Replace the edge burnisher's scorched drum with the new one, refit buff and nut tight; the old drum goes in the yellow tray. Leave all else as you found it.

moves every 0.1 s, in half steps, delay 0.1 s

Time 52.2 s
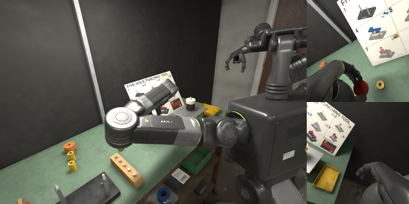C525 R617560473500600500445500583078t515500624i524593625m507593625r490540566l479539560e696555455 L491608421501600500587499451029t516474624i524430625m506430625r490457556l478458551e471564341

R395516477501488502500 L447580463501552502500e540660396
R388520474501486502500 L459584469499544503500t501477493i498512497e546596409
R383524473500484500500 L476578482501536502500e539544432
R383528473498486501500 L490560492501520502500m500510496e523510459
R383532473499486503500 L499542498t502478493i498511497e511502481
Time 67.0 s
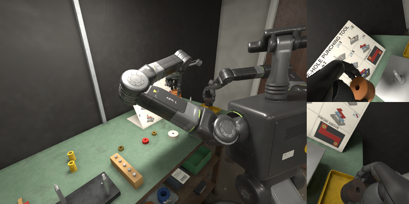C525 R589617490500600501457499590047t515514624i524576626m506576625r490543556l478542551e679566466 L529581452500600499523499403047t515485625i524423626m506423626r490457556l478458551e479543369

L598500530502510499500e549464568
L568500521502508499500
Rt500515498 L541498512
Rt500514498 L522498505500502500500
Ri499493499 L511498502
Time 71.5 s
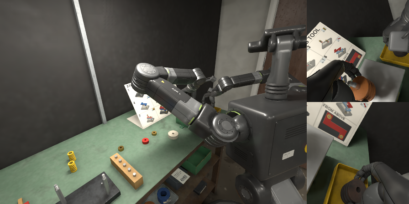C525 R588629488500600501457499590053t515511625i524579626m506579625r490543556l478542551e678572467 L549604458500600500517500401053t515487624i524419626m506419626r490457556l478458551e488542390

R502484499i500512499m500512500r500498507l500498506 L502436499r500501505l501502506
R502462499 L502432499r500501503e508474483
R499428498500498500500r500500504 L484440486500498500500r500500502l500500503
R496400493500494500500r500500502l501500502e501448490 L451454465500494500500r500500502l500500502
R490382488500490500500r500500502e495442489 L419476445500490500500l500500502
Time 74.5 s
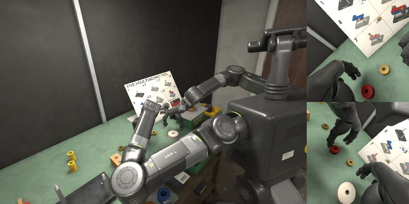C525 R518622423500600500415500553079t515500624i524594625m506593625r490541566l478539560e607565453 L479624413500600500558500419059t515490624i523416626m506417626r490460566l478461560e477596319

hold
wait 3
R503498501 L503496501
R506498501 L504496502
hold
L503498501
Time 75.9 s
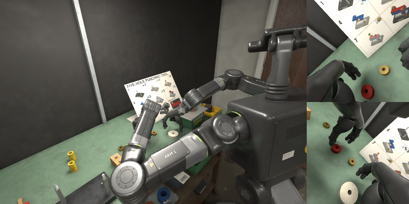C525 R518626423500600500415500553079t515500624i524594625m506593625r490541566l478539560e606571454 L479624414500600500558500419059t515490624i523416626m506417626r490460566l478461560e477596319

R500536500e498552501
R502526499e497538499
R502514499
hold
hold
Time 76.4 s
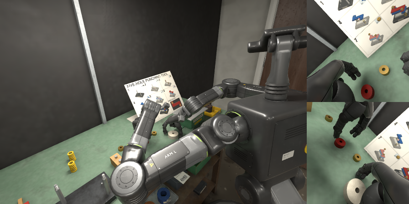C525 R518634423500600500415500553079t515500624i524594625m506593625r490541566l478539560e606583454 L479624414500600500558500419059t515490624i523416626m506417626r490460566l478461560e477596319

hold
Rt500505500i500493500m500494500
Rt500511500i500487500m500489500
Rt500511500i500487500m500488500
Rt500511500i500494500m500494500
Rt500503500i500496500m500495500
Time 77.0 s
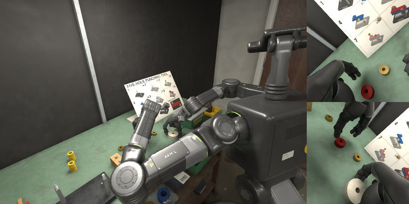C525 R518635423500600500415500553056t515510625i524581625m506582625r490541566l478539560e605583454 L479624414500600500558500419059t515490624i523416626m506417626r490460566l478461560e477596319

Rt500499500i499499500m500499500
Rt501515498i499491499m500491498r500500499l500500499
Rt502534493i498484498m499485496r500500497l501500497
Rt503543487i498479496m499480494
Rt503536491i498482497m500483496r500500497l501501497
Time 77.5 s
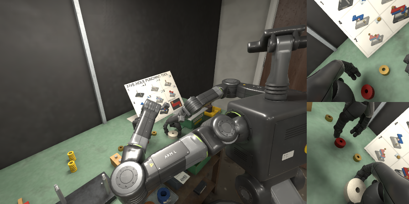C525 R518635423500600500415500553050t515514624i524578625m506579625r490541564l479539558e605583454 L479624414500600500558500419059t515490624i523416626m506417626r490460566l478461560e477596319

R503488501t503532493i499482497r500500497l501501497
R503472501t502525495i499485498m500486497
R504444502t501518497i499489499m500490498r500500497l500500498
R506414506500502500500t501514498i499492499m500492499l500500498e502452499
R513394513500506500500t501510499i499493499m500494499r500501497l500500498e511414498
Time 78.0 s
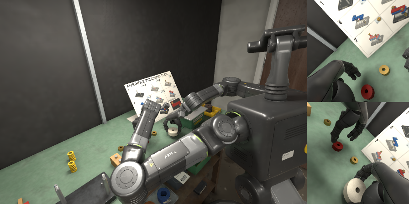C525 R518629423500600500415500553050t515513624i524578625m506579625r490541560l479540554e606580454 L479624414500600500558500419059t515490624i523416626m506417626r490460566l478461560e477596319

R522386524500506500500t501508499i499495499m500495499l500501498e527380497
R533388533500506500500t501507499m500496499l500501499e544370495 Le502506499
R543398544499508498500t501511499i499494499m500495499r500502499e556382495
R551408557499508498500t501517498i499492499m500493498l500501500e564416504
R562418570500508500500t501521497i499491499m500491498e575442513
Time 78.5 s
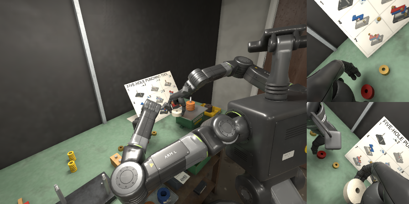C525 R524603430500600500418500557052t515511624i524578625m506579625r490542557l478541552e615553454 L479624414500600500558500419059t515490624i523416626m506417626r490460566l478461560e477596319

R569436577498508501500e581466522
R573450584498508501500l500500499
R572466582500506500500t501518498
R568482575502506499500
R555494560t501517498m500492498r499500499
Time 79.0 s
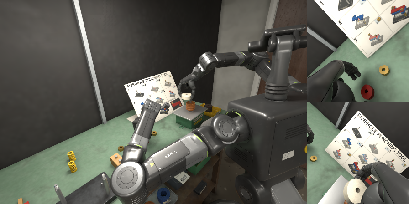C525 R542587451499600500422500563051t515512624i524578625m506578625r490543556l478542551e636545460 L479624414500600500558500419059t515490624i523416626m506417626r490460566l478461560e477596319

R538502540499502498500t501516498i499492499
R521502522m500493499
Rt501515499
hold
R502498499
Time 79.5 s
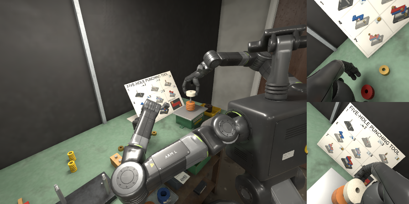C525 R549587459500600499423501564051t515512624i524578625m506579625r489543556l478541551e645548463 L479624414500600500558500419059t515490624i523416626m506417626r490460566l478461560e477596319

hold
R503500501 L503500501
R502506499 L502514499
R502512499e499496498 L500530500
R501514497e496496498 L500538500
R502514499e498504501 L500538500e506496487
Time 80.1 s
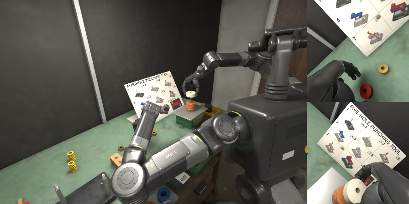C525 R549588459500600499423501564051t515512624i524578625m506579625r489543556l478541551e645548463 L479626414500600500558500419059t515490624i523416626m506417626r490460566l478461560e478597318

R502518499 L502532499e504494488
R503522501 L502524499
R503528501 L503510501
R503532501
R503528501
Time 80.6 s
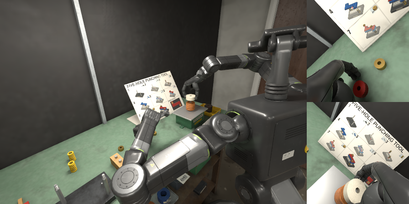C525 R549594459500600500423501564051t515512624i524578625m506579625r489543556l478541551e645550464 L479635414500600500558500419059t515490624i523416626m506417626r490460566l478461560e478596316

R503518498 L502498499
R503510498
R502508499
hold
hold
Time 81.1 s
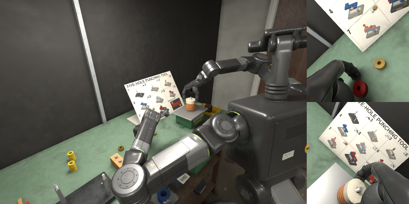C525 R549599458500600500423501564051t515512624i524578625m506578625r489543556l478541551e645552465 L479635414500600500558500419059t515490624i523416626m506417626r490460566l478461560e479596316

hold
Rt500508500i500496500m500497500 Lt500494500i500505500m500506500
Rt501500500i500499500m500499500 Lt500489500i500511500m500512500
Rt500499500i500501500m500501500 Lt500488500i500512500m500513500
Rt500499500i500502500m500502500 Lt500489500i500512500m500508500
Rt500499500i500503500m500503500 Lt500496500i500506500m500506500
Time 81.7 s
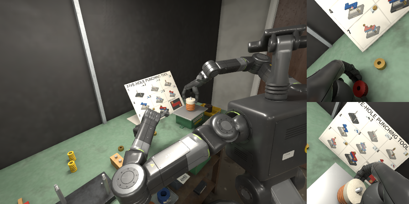C525 R549600459500600500423501564054t515510625i524579625m506579626r489543556l478541551e645553465 L479635414500600500558500419036t516479624i524428626m506429626r490460566l478461560e479596316

Rt500498500i500503500m500503500 Lt500502500i500501500m500502500
Rt500493500i500509500m500509500r500499504l501499503 Lt501486497i499507498m500509497r500500499l501499498
Rt500490500i500512500m500512500l500499503 Lt502470490i498515496m499514494r500500497
Rt500493500r500498507l501498506 Lt502472491i499513496l501500497
Rr500500504l500499503 Lt501476493r500500497l500500497
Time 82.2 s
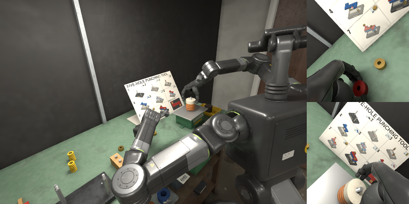C525 R549600459500600500423501564074t515502625i524591625m506591626r490542559l478540553e645553465 L479635414500600500558500419029t516476624i523432625m506432625r491460564l479460558e479596316

Rr500501503 Lt501479494m500512496r500500497
Rr500500502l501500502 Lt501480494i498511497l500500498
R503490501l501500502 L503488501t501482495i498509498m501510497r500500497l501499498
R503474501 L503472501t501483496i499508498m501509497l501499498
R504456500r500499501l500500502 L507442503500490500500t500484496r499499497l500499498
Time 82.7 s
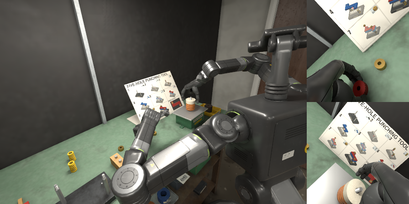C525 R549599459500600500423501564078t515500625i524593625m506594626r490541564l479539558e645552465 L479635414500600500558500419029t516476624i524433625m506432625r491460560l479460554e478596316

R503444498 L513408506498472501500t500485496i499508498m500509497l500500498
R515430509r500499501e513466487 L528388518498454501500l500499498
R535420525501494502500 L547386529500442500500t501483496r500499499
R564424547501490502500 L565394542500434500500t501481496i498509498m499510497l500499499
R589446564500488500500 L580406551498428501500t502480495r500498499e492340665
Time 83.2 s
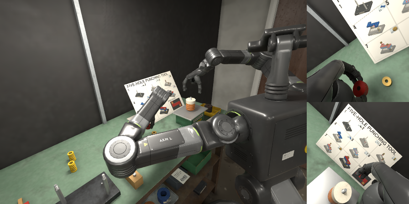C525 R553582462500600500422500562078t515500625i524593625m506594626r490540566l478539560e649546463 L485610418501600501582500442029t515477624i524433625m507432626r490459557l479459551e471582331

R604468576500486500500 L590420559498424501500m500511496e523338676
R607486578500486500500 L597432561498422501500t501482495m500510496e559344669
R606494577500486500500 L603444564498420501500t501483496e592346655
R605502575500486500500 L605454563498420501500t501484496i499508498m500509497e624354634
R603504572500486500500 L606460565500420500500m500508497e647374617
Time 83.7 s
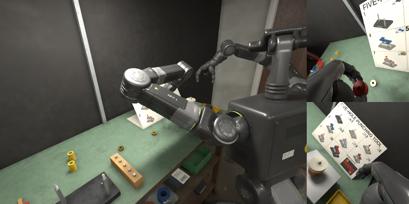C525 R579577481500600500415500552078t515500625i524593625m506594626r490540566l478539560e673553464 L509593433500600500600500507029t516477624i524433625m506432626r490457556l478458551e480543372

R594508565500488500500 L607468567500424500500e648412604
R574510552 L608476568500426500500e644446602
R546506535502496499500 L608486568502432499500t500485496e625484598
R521502515 L600494564502442499500e604510588
R507500503 L588500555502452499500t501484496e590520573
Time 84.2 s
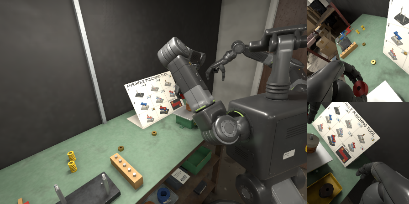C525 R598579494499600500411499546078t515500625i524593625m506594626r490540566l478539560e688561462 L534587449499600500578501562029t516477624i524433625m506432626r490457556l478458551e517522400

L564502540502466499500t501482496m500509497e576512548
L538502523501480497500t501481496i499509498e557504525
R498496497500500500500 L518500510501492497500t501481495e531502511
L506500501
Lt501484496i498508498
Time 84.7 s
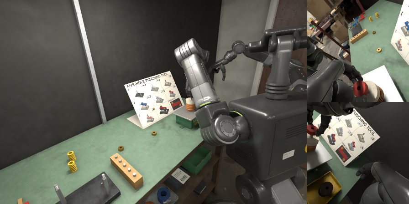C525 R599579495500600500411500545078t515500625i524593625m506594626r490540566l478539560e689561461 L550588459500600500559500581029t515476624i524433626m506432626r490457556l478458551e534524411

R498498497 Lt501485497m500508497
Lt501486497i499507498
hold
Lt501486497m500507498
R498498497 L497498495
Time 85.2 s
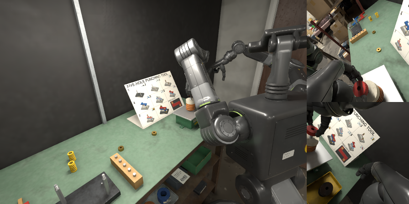C525 R599579495500600500411500545078t515500625i524593625m506594626r490540566l478539560e689561461 L550588459500600500559500581030t515477624i524433625m506432626r490457556l478458551e534524411

R497498495 L494498494
R496498493
hold
hold
hold
L498504497
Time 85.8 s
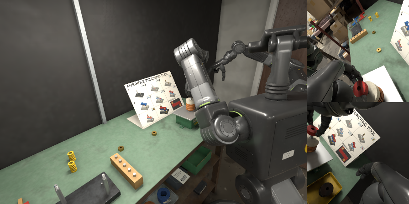C525 R599579495500600500411500545078t515500625i524593625m506594626r490540566l478539560e688561462 L549588459500600500559500581030t515477624i524433625m506432626r490457556l478458551e534524410

L498512497
L499512498
L499510498e508500505
L501508497
L500508496
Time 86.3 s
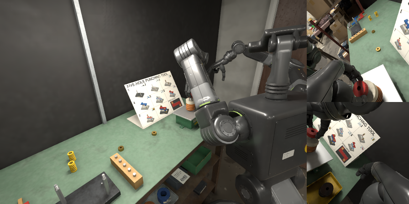C525 R598579495500600500411500545078t515500625i524593625m506594626r490540566l478539560e688561462 L549591459500600500559500581030t515477624i524433625m506432626r490457556l478458551e534525411

hold
L498502497
hold
hold
hold
L499502498
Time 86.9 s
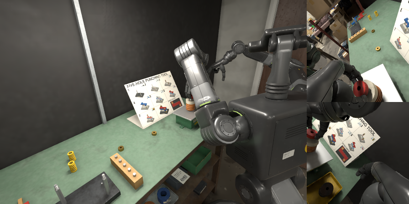C525 R599580495500600500411500545078t515500625i524593625m506594626r490540566l478539560e689561461 L549592458500600500559500581030t516477624i524433625m506432626r490457556l478458551e534525411

L499506498
L499510498
L498508497500502500500
L498504497500512500500e509496499
L500500496500526500500
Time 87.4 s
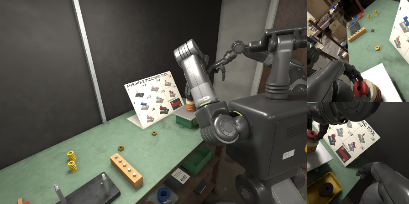C525 R599579495500600500411500545078t515500625i524593625m506594626r490540566l478539560e689561461 L549594459500600500560500580030t516477624i524433625m506432626r490457556l478458551e534525412

L501500497500550500500
L499502498500572500500
L498502497500596500500
L498502497500610500500t500485496i498507498e448490467
L498500497500618500500
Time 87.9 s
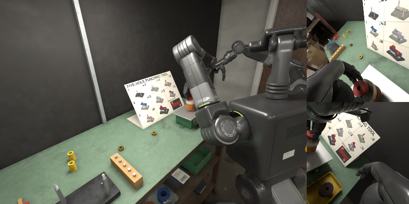C525 R599579495500600500411500545078t515500625i524593625m506594626r490540566l478539560e688561461 L549594459500600500594500533029t517477624i524433625m506433626r490457556l478458551e532522407

L498500497500620500500t499484496i498508498m500508497
L500500496500618500500t499480495i499510498m500509497
L500500496500618500500t499479494m500510496e407516448
R499498498 L500502496500618500500t499478494i499511497
L500502496499618498500t499480494i498510497e392548443
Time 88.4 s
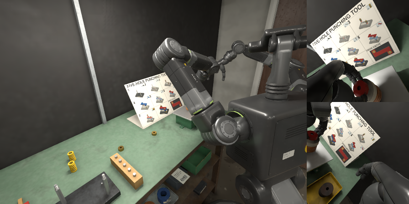C525 R599579495500600500411500545078t515500625i524593625m506594626r490540566l478539560e688561462 L549594459500600500576500435029t517476624i524433626m506433625r490457556l478458551e512522396

L500502496499618498500t499481495m500510497
L500502496499618498500e401574450
L498502494502610499500
L498502494502602499500
L500502496500598500500
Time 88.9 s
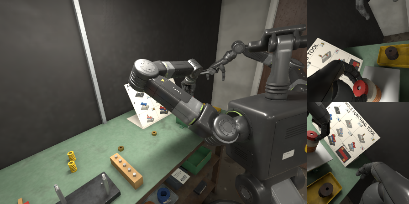C525 R598579495500600500411500546078t515500625i524593625m506594626r490540566l478539560e689561461 L549594459499600500487500401029t517476624i524432625m506432626r490457556l478458551e487537384

L498502497499598498500e458602520
L498502497499600498500e466618539
Re500496500 L497502495499606498500t499482495m500510496e486610556
L498502497499608498500
L498502497499598498500
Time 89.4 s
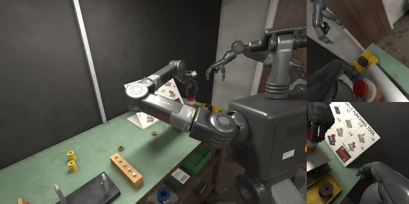C525 R598580495500600500411500546078t515500625i524593625m506594626r490540566l478539560e689561461 L549594459499600500415500448029t516476624i524432625m506432626r490457556l478458551e478561389

L498500497499580498500m500511496
L498500497499546498500t500481495
L498500497498518501500
hold
hold
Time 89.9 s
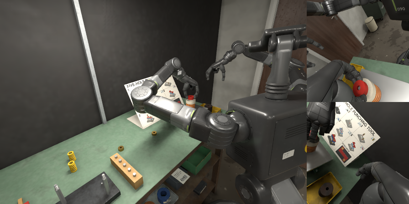C525 R598580495500600500411500545078t515500625i524593625m506594626r490540566l478539560e689561461 L549594459500600500400500492029t515476624i524432625m506432626r490457556l478458551e483568399

L498498497500490500500t500485496i499508498m500509497
L498498497500478500500t500495499i500503499m500503499
L498498497500454500500t500501500i500499500m500499500e483482466
L498498497500430500500i500499500m500499500
L498498497500410500500t501502500i499498500m500499500
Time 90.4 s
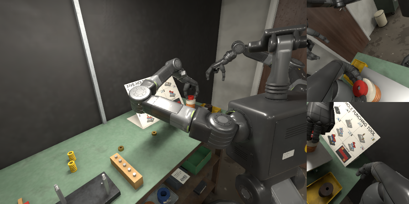C525 R598580495500600500411500545078t515500625i524593625m506594626r490540566l478539560e689561461 L549594458500600500405500469032t514477624i524431625m506430626r490457556l478458551e481567396

L499498498500402500500t501502500i499498500m500499500e486456449
L499498498503398501500t501506500i499495500m500495499r500501501l500501501
L499496498503400501500i500493500m500493499r500503503e509438473
L501498497502400499500i500493499m500495499r500502506l501502505
L502496499500398500500i500498500m500498500l500501504
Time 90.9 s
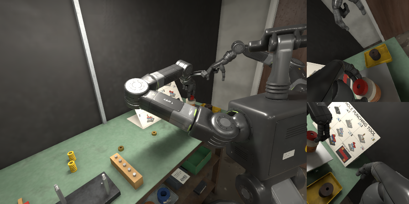C525 R598580495500600500411500545078t515500625i524593625m506594626r490540566l478539560e689561461 L549594458500600500461500408045t515483624i523423625m506423625r490460558l478459552e479555386

L503496501500392500500r500500503
L502496499501388502500m500501500r500500502l500500502e569430551
L503498498501384502500r500500502
L502496499501382502500r500500502l501500502e598430560
L502498499498382501500r500500502e603438557
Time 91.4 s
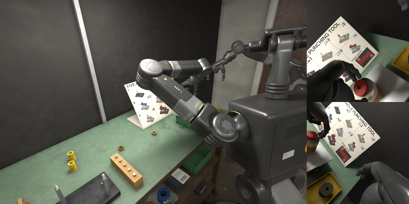C525 R598579495500600500411500545078t515500625i524593625m506594626r490540566l478539560e689561461 L549594458501600500554500416046t515483624i523422625m506423625r490460564l478460557e492539394

L501498497498382501500r500500502l500500502e605450552
L501498494498382501500e602458544
L500498496498384501500
L501496497498384501500l501501501e581490541
L501500497498382501500e575496535
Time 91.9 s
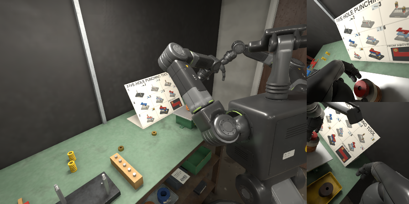C525 R599579495500600500411500545078t515500625i524593625m506594626r490540566l478539560e689561461 L549594458500600500600500493046t515483624i523422625m506423625r490460566l478460559e517527406

L501498497501388502500
L501496497501410502500e531510523
L498498497500438500500e525502513
L498498497499468498500
hold
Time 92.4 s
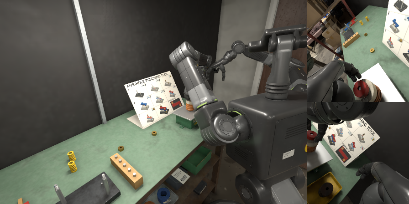C525 R598579495500600500411500545078t515500625i524593625m506594626r490540566l478539560e689561461 L549594458499600500568501573046t515483624i523422625m506423625r490460566l479461560e529527412

L499500498500498500500
hold
Li500501500
L498498497t500494500i500506500m500506500
Lt500490500i500511500m500510500
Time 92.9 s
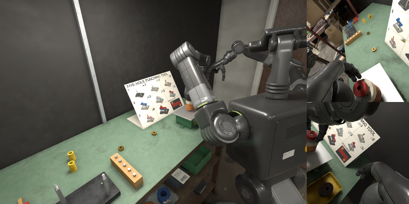C525 R599580495500600500411500545078t515500625i524593625m506594626r490540566l478539560e689561461 L549594459500600500566501575046t515483624i523423625m506423625r490460566l479461560e530528413

Lt500489499i500505499m500505499r500500499l500500499
Lt500502500i500502500m500501500r500500501
Lt499500500i500501500m500501500
Lt501483496i499510498m500509498r500500499l500499499
Lt503466488i498518494m499516494r500500497l500500498
Lt505458482i498521493m499519492l501500497
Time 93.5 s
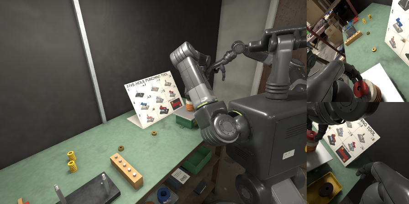C525 R599580495500600500411500546078t515500625i524593625m506594626r490540566l478539560e689561461 L549594459500600500566501575031t515478624i523432625m506432625r490460566l479461559e530528413

L500496496500518500500t504461484i498519494m499517493r500500497l501500497
L500496496500544500500t504462485i497519494r500500497
L498498497502574499500t503466487i497517494m500515494r500500497l500500498e488482477
L497498495502600499500t502471491i498515496m500512496r500500497l500500498
L498498497500614500500t502477493i498512497m501510497r500500497l500499498
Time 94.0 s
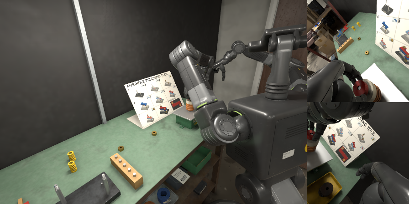C525 R599580495500600500411500545078t515500625i524593625m506594626r490540566l478539560e689561461 L549594459500600500585500553028t515476624i524433625m505433624r490460561l479461555e529526410

L498498497500618500500t501481495i498510498m500507498r500499497l500499498e445486455
L498498497500618500500t500484496i498508498m500506498l500499498
L498498497500618500500t499487497i499507498m500505498
L498500497500618500500t498487497m501504498r499499499l500499499e407522444
L500500496499620498500t498485496i499508498m500505498
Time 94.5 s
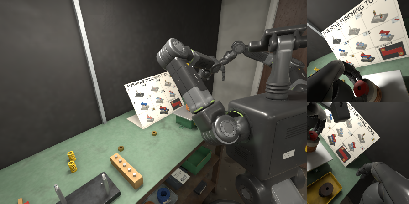C525 R599580495500600500411500545078t515500625i524593625m506594626r490540566l478539560e689561461 L549594459500600500590500455030t517477624i523432625m506433625r491459557l479459552e513523399

L500498496499618498500t499479494i499511497m500508497r499499499e397552443
L500498496499618498500t500475492i498514496m500511496r500499499
L500498496502612499500t500473492i498515496m500512496r500498499
L500500496501604497500e430572462
L500498496501600497500t500475492
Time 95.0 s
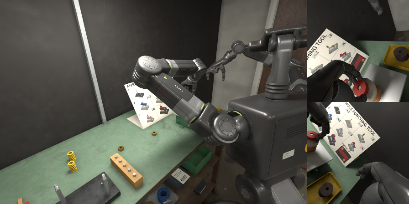C525 R598580495500600500411500546078t515500625i524593625m506594626r490540566l478539560e689561461 L549594459499600499507499400029t516475624i524432625m506432625r490458556l478459551e488537386

L500498496501598497500t500478493i498515496m500512496e453586497
L501500497499596498500t500481494i498513496m500510496e461606525
L499500498499600498500t501483495i498512497m500509497e476614548
L498500497499606498500t501484496i498511497
L498500497499604498500
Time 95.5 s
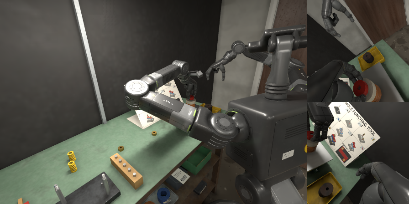C525 R598580495500600500411500546078t515500625i524593625m506594626r490540566l478539560e689561461 L549594459499600500428499431029t514475624i524432625m506432625r490457556l478459551e478560388

L500500496499596498500
L500498496499570498500
L500498496500534500500
Lt503482495m500510497
hold
